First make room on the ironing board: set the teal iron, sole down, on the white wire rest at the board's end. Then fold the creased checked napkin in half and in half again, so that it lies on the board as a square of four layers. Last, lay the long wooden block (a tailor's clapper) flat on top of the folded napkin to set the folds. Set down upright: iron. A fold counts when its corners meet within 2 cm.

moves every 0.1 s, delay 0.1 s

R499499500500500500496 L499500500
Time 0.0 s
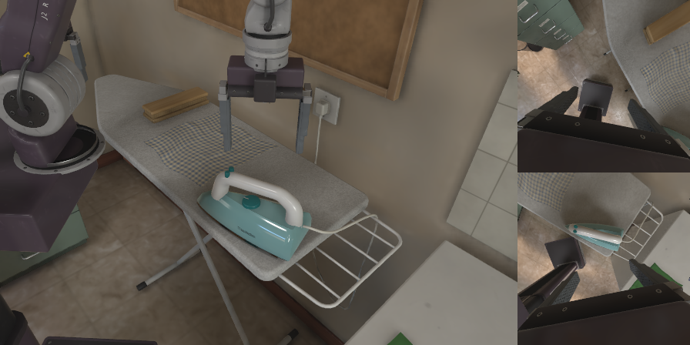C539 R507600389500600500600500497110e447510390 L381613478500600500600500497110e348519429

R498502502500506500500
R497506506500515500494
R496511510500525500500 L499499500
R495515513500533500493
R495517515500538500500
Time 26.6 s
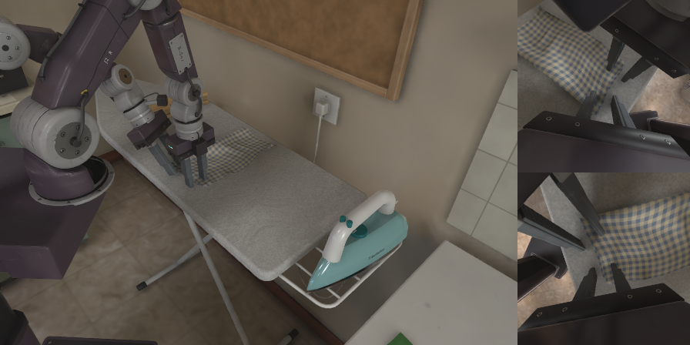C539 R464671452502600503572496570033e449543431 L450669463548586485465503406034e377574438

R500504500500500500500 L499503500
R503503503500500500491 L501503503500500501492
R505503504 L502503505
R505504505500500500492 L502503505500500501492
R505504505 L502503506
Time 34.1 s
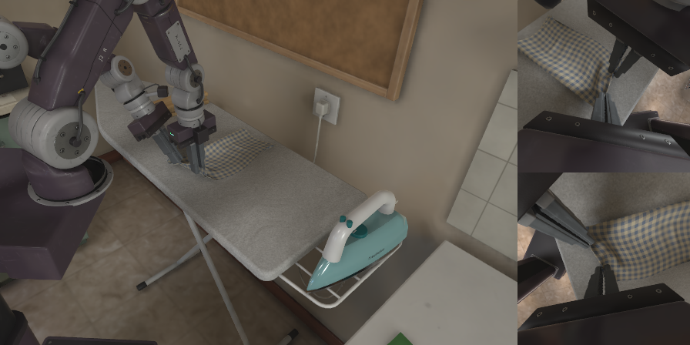C539 R465665457503600503572496569007e446540430 L451665466548586485465504406002e376574439

hold
hold
hold
hold
hold
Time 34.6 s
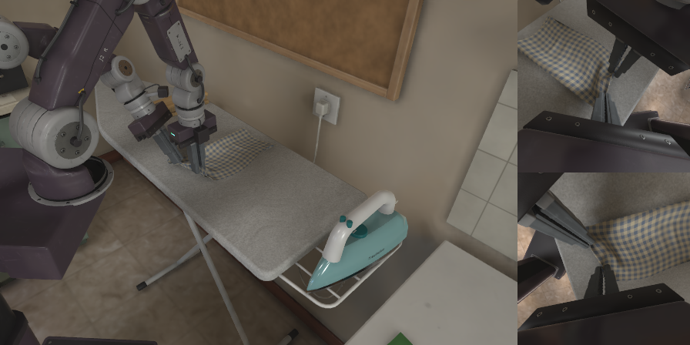C539 R465665457503600503572496569007e446540430 L451665466548586485465503406002e376574439

R495490494 L494489495499500500500
R491479488499500501500 L490479491499500501500
R489473484 L487472488499500501500
R489472483498500501500 L487471487
R489471484498500501500 L487470488499501500500
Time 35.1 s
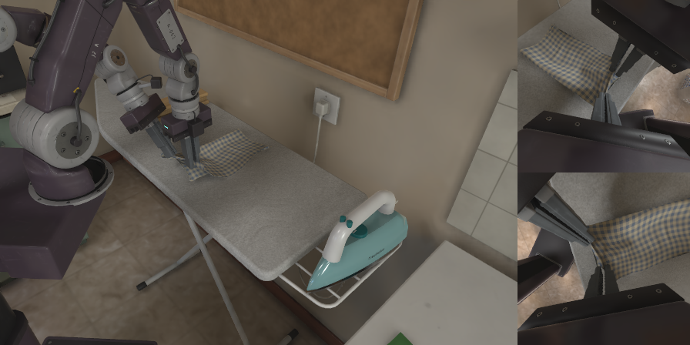C539 R462656452502600502572497569007e442535424 L447656462548587484465502406002e374565437

R489471486498500501500 L487471489498501501500
R489470487498500501495 L488470490
R490469488 L489469490
R490469489 L490469490
R491475492 L492475492
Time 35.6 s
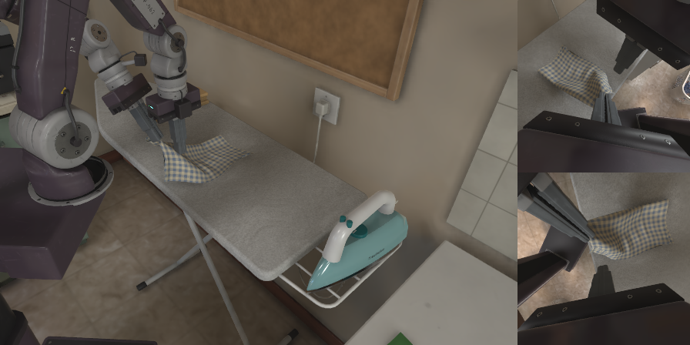C539 R457640445501600500572499569000e433526411 L442640457547586483465500406002e368551432

R495487496 L496487496
hold
hold
R499500500500500501500 L499500500
hold
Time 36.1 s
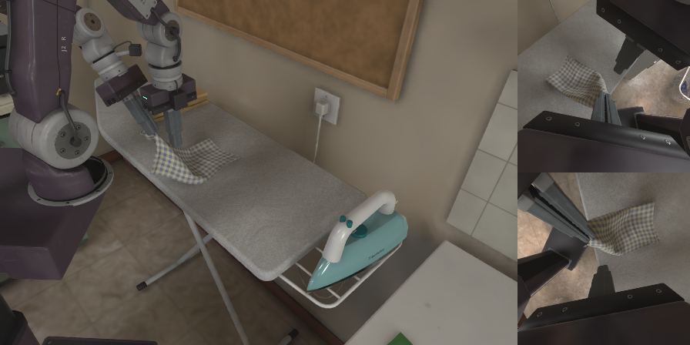C539 R456636444500600500572500569000e429524405 L440635456547587482465500406002e366547430

R498499499
hold
hold
hold
hold
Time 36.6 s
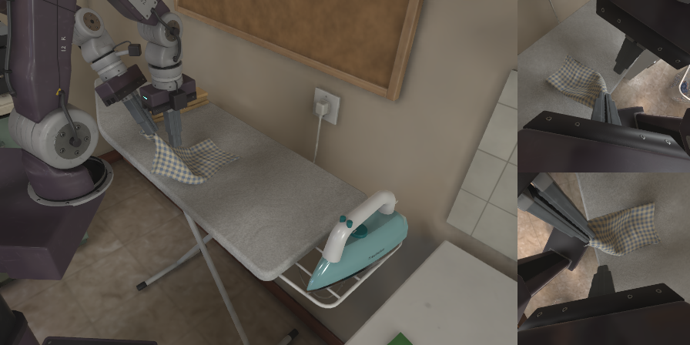C539 R456636444500600500572500569000e429524405 L440635455547587482465500406002e366547430

R499499499
hold
hold
hold
hold
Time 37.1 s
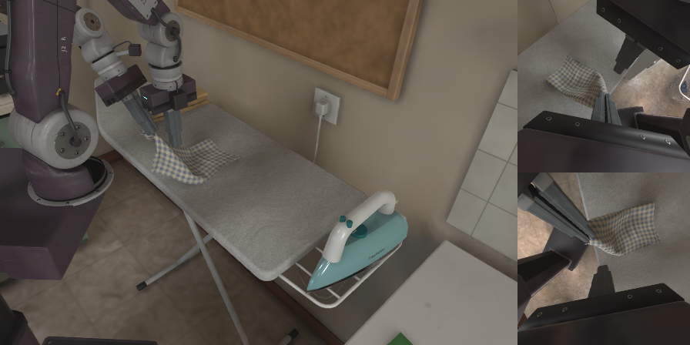C539 R456636443500600500572500569000e429524405 L440635455547587482465500406002e366547430

hold
hold
hold
hold
hold
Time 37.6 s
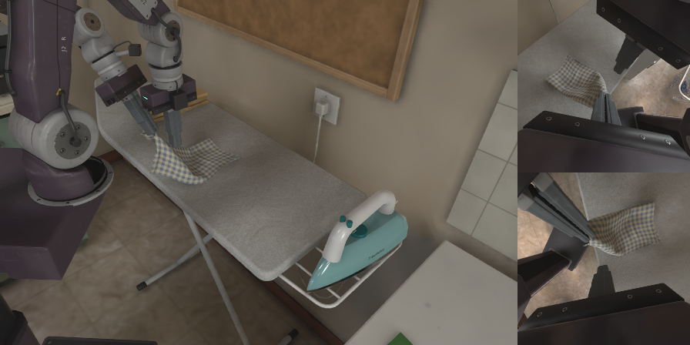C539 R456636444500600500572500569000e429524405 L440635455547587482465500406002e366547430

hold
hold
hold
hold
hold
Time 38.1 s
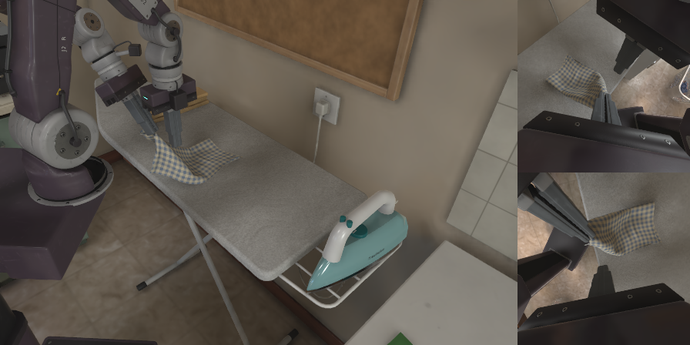C539 R456636444500600500572500569000e429524405 L440635455547587482465500406002e366547430

hold
R502504511500500500510
R505510524
R509515536499499500500
R511517544499499500507
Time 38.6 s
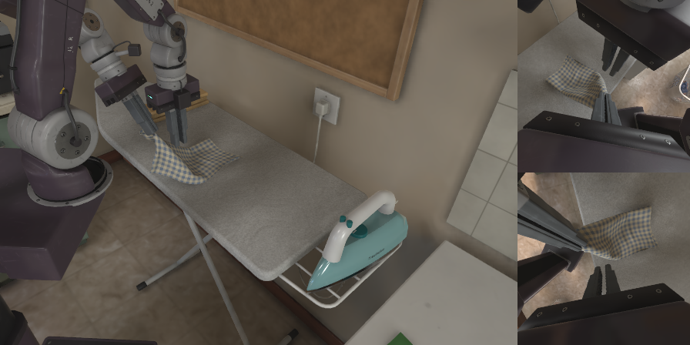C539 R457639450500600499572501570010e432526410 L440635455547587482465500406002e366547430

R511519547500499500500
R511519547500499500507
R511518546500499500500
R511518546500499500507
R512519546501499500500
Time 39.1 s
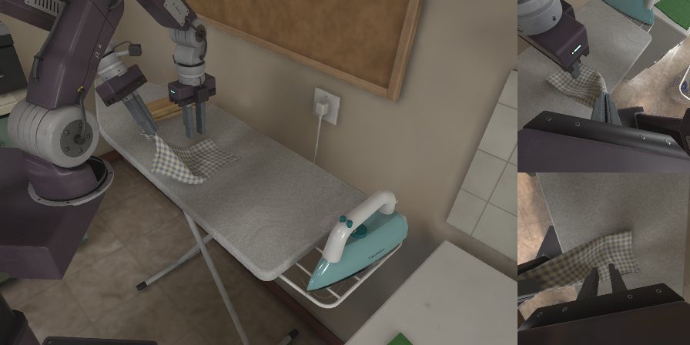C539 R463649475499600496570504571031e440539432 L440635456547587482465500406002e366547430

R512520546501499500504
R510524540501499500500
R507529531
R504530517
R501528506
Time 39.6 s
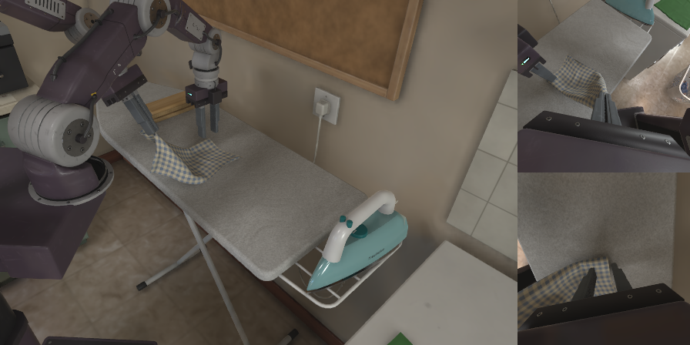C539 R468663496498600495569505572035e446561448 L440635456547587482465500406002e366547430

R500521500
R499514499
R499506499
R498503499500500500492
R497503498
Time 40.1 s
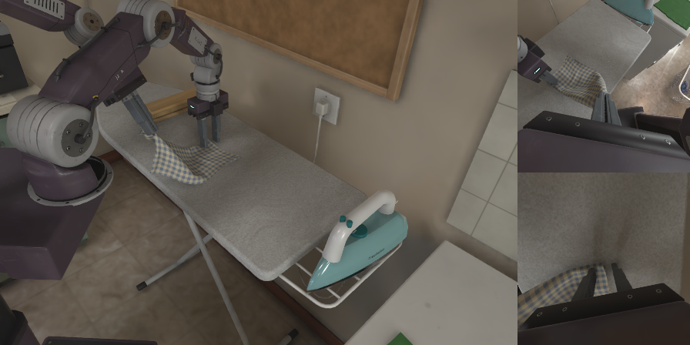C539 R469671497499600497569503572035e447567451 L440635455547587482465500406002e366547430

R496503496499500500483
R495503495
R494503495500500500491
R493503493
R494503494499500500495
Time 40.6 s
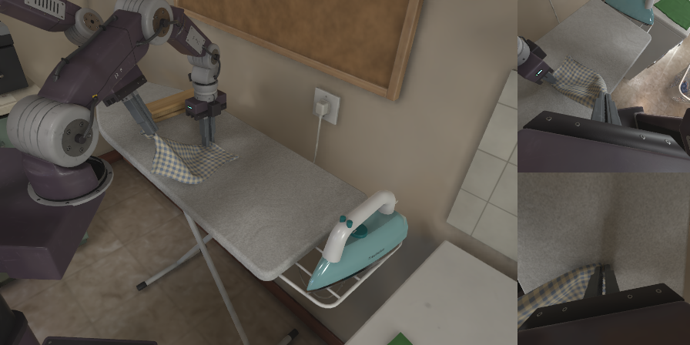C539 R467670496499600497569503572008e446566451 L440635456547587482465500406002e366547430

R494503493
R495503494
hold
hold
R497503496
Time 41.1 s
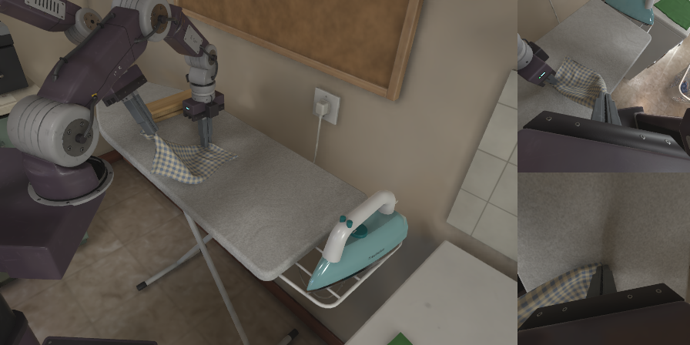C539 R466670494499600497569503572002e445564450 L440635456547587482465500406002e366547430

hold
hold
R498501497
R498496498
R500490499
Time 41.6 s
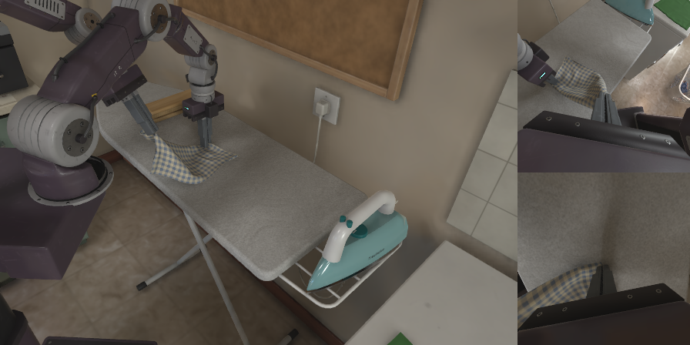C539 R466670494499600496569504572002e445564450 L440635456547587482465500406002e366547430

R500490500
hold
hold
hold
hold
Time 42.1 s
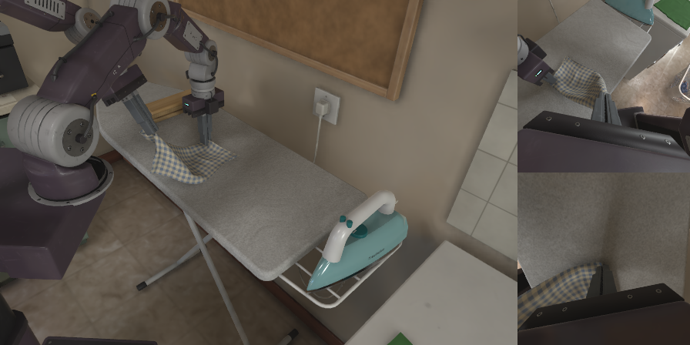C539 R466668494499600496569504572002e445563450 L440635456547587482465500406002e366547430

R505499503501500500500 L500507502
R510499507502500499500 L500516506
R512499509503501499500 L501520508
R512499510503501499500 L501519508
R512499509503501498500 L500519507
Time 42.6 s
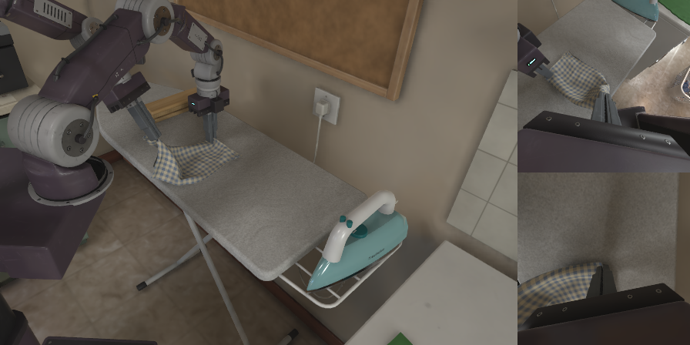C539 R470668498499600499570502571002e447565450 L441642458546587482464500407002e368551432

R512499509503501498500 L500519507
R512499510503500498500 L500519507
R512499509503500498500 L501519508
R512499509503501498500 L501519508
R512499510503501498500 L501519507
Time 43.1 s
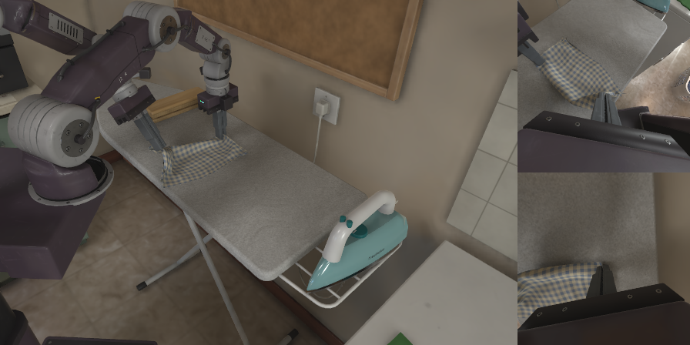C539 R476668503502600503570497571002e449569451 L441652462546587482464500407002e370559437

R512499510503501498500 L501519507
R512499509503501498500 L500519507
R511499508503501498500 L500518507
R509499507503500498500 L500515506
R505499504502500499500 L500509503
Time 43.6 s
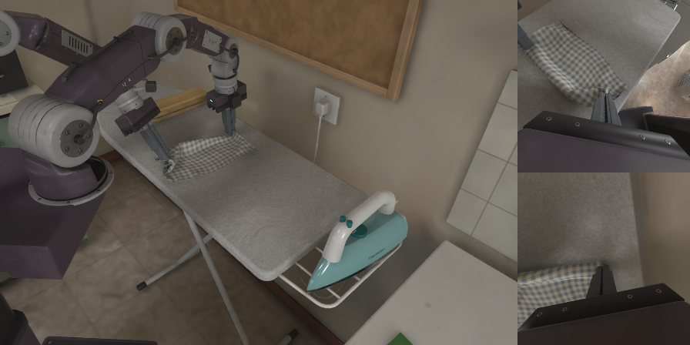C539 R483668508504600507572492569002e452575451 L442663467547587482464500407002e372569441

R501498501
L499499499
hold
R499499499500500500528
hold
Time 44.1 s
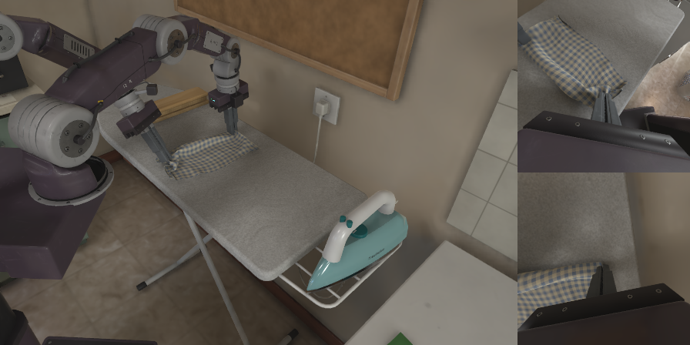C539 R485668510505599509572490569002e452576451 L442665468547587482465500407002e373571442

hold
hold
hold
hold
R498483499
R496469496 L498499500
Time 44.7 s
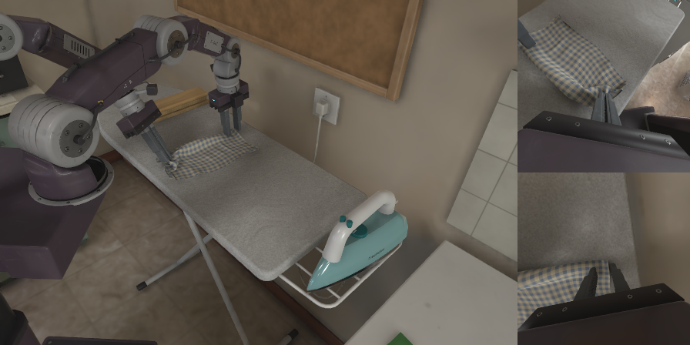C539 R485667510505600509572490569030e452576451 L443665468547587482465500406002e373571442

R487468483 L495499503
R477475470499500500503 L492499507
R469485461 L490500509
R466494456498500501504 L490500509
R465499454498500502500 L490500509
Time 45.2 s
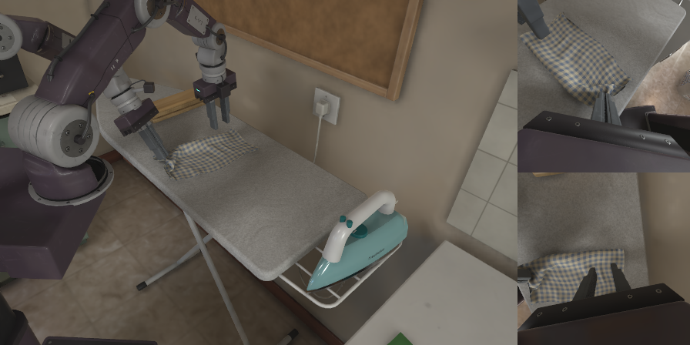C539 R475655497505599509572490569034e447555444 L439665471547587482465500407002e371571443

R465499454498500502500 L491500508
R465499454497500502500 L494500505
R464499454497500502503
R465499454
R467499457498500501500
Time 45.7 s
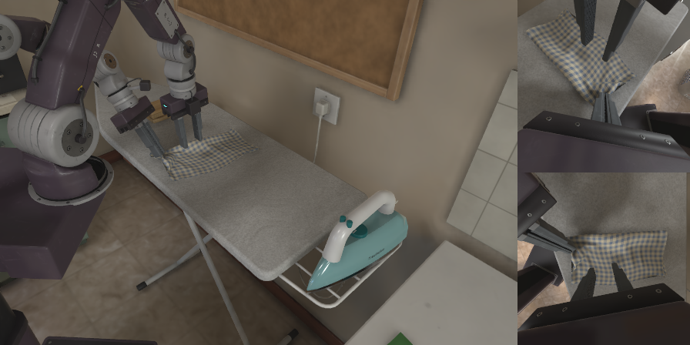C539 R457655472503600506572493569037e438539432 L437666474547587482464500407002e370572445

R473499466
R481500477498500501500
R490500488
R497500495
hold
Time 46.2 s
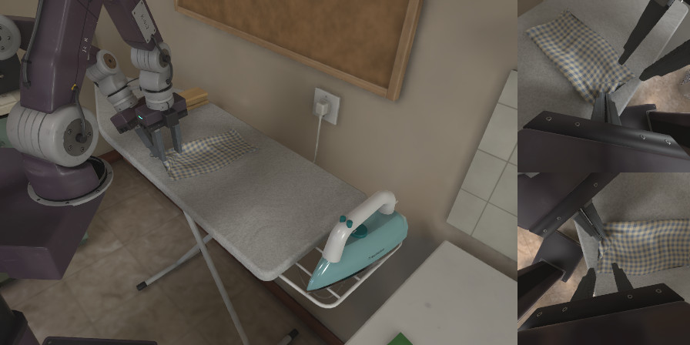C539 R448655459502600504572495569037e433532426 L437666474547587482465500407002e370572445

R499499499
hold
R498506498500503500500 L499499499
R496520497500509501500
R495530497500513501500
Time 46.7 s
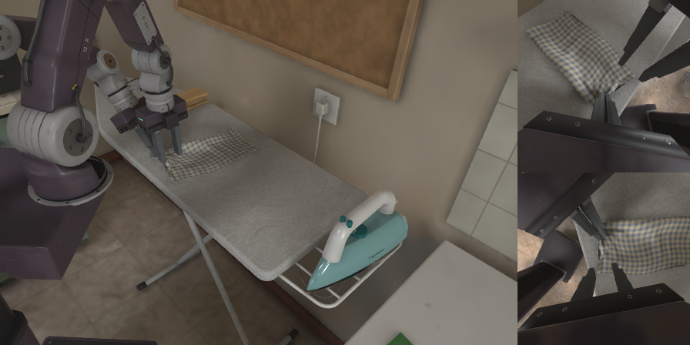C539 R447657459502600504574496567037e433533426 L437665474547587482465500406002e370572445

R496530497500512500500
R497524497500508500500
R497517497
R498510498
R499504499
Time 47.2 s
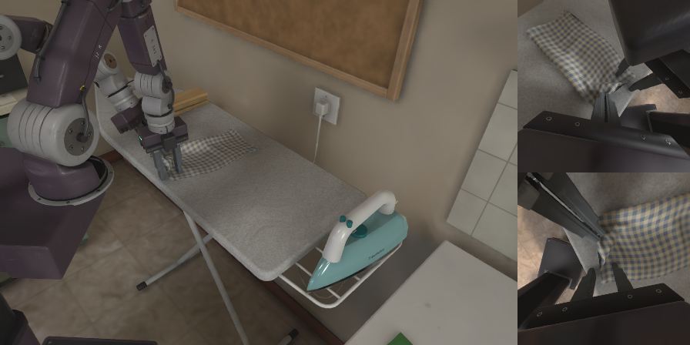C539 R446671458502600503583497555037e437542437 L437666474547587482465500406002e370572445

R498503500
R497503502
R497503504500500500492
R498503505
R500503506501500500485
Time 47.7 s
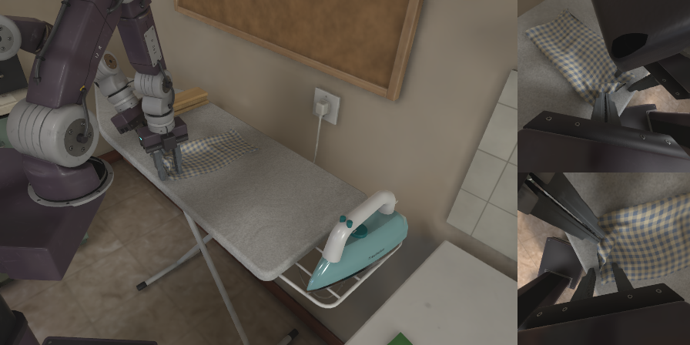C539 R446671458502600502583497555033e437542437 L437666474547587482464500407002e370572445

R501503504
R502503503501500501490
R503503504501500501490
R503503503500500501495
R504503503501500500500
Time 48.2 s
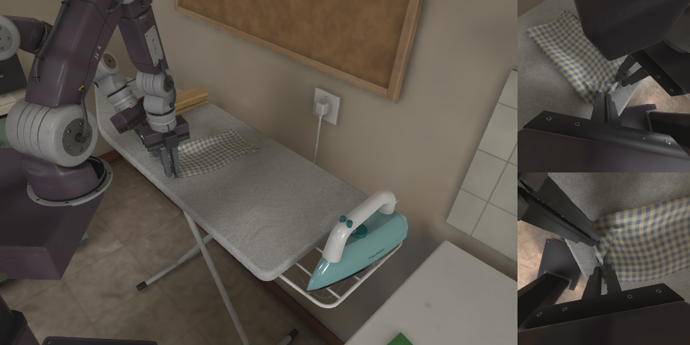C539 R447670460502600503584497555006e437543438 L437665474547587482465500406002e370573445

R503504503501500500495
R504504503
R505503503
hold
hold
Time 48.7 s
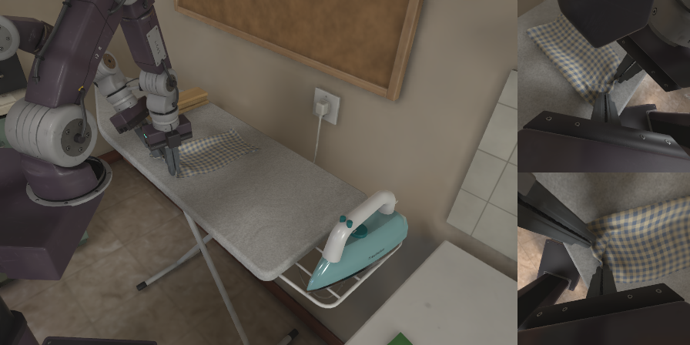C539 R448670461501600503584497555002e438543438 L437665474547587482465500406002e370573445

hold
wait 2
R501500501
R501494501
R500488500
R498484499
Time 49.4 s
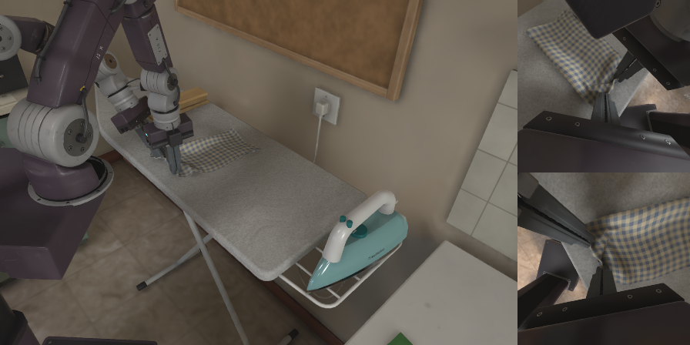C539 R449669462501600504584497555002e438542437 L437666474547587482465500406002e370573445

R497486498
hold
hold
hold
hold
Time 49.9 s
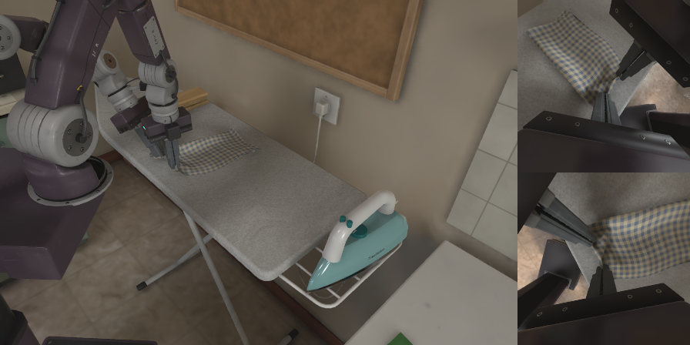C539 R449665461501600504584497555002e437539434 L437665474547587482465500406002e370572445

hold
R496488496499499500500 L496488496
R493477494499498500500 L493477494
R491471492498498500500 L491471493
R490471492498498501500 L490470493
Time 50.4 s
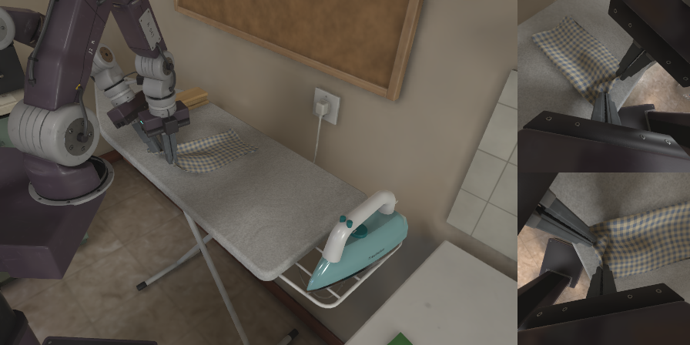C539 R447659460502600503583497556002e435536430 L435659473547587482465500406002e368567444

R491471493498498501500 L491470493
R492471494498498501500 L492470494
R492471495499498501500 L493470494
R492471494 L493470494
R493470494 L493470494
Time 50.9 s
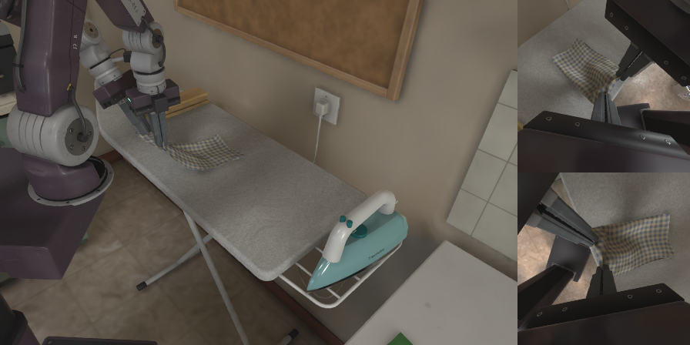C539 R443643457500600501581499559002e429528418 L431643470547587483465500406002e364554439

R493470494 L493470495
R494473495 L493472495
R495477496 L495476496
R497486498 L497486497
R498495499499500500500 L498495498
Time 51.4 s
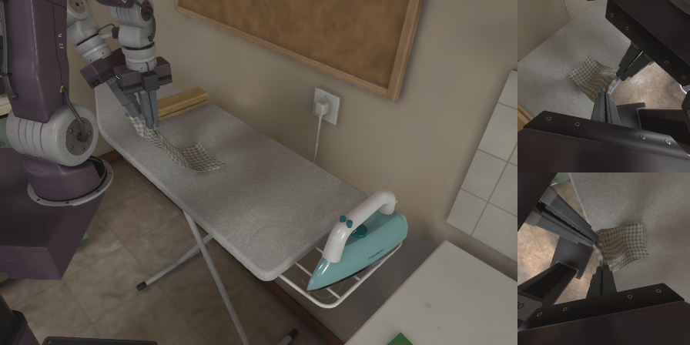C539 R440629454500600501581499559002e424523406 L429629467547587483465500406002e359546435

R499499500
hold
hold
hold
hold
